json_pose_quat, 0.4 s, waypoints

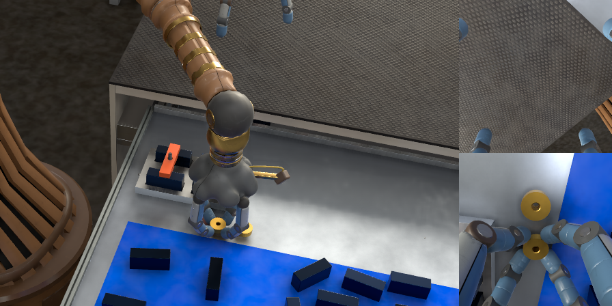R 785 -296 22, 0 0 -100, -48 -88 0, 25, tips 0 -22 179, 22 0 179, 0 23 179, -23 0 178. L 671 94 276, 0 0 -100, 0 -100 0, 195, tips 0 110 179, 110 0 179, 0 -110 179, -110 0 179. Camera 1051 -1281 1147, -19 71 -68, 94 33 8
{"right": {"position": [0.785, -0.296, 0.022], "rotation": [0.001, -0.969, 0.248, 0.000], "gripper": 0.025, "thumb": [0.000, -0.022, 0.179], "index": [0.022, 0.000, 0.179], "middle": [0.000, 0.023, 0.179], "ring": [-0.023, 0.000, 0.178]}, "left": {"position": [0.671, 0.094, 0.276], "rotation": [0.000, -1.000, 0.000, 0.001], "gripper": 0.195, "thumb": [0.000, 0.110, 0.179], "index": [0.110, 0.000, 0.179], "middle": [0.000, -0.110, 0.179], "ring": [-0.110, 0.000, 0.179]}}

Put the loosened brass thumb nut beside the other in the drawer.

{"right": {"position": [0.784, -0.297, 0.017], "rotation": [0.002, -0.970, 0.244, 0.000], "gripper": 0.011, "thumb": [0.001, -0.009, 0.172], "index": [0.005, 0.000, 0.169], "middle": [0.000, 0.005, 0.169], "ring": [-0.007, -0.001, 0.169]}, "left": {"position": [0.671, 0.093, 0.277], "rotation": [0.001, -1.000, 0.000, 0.001]}}
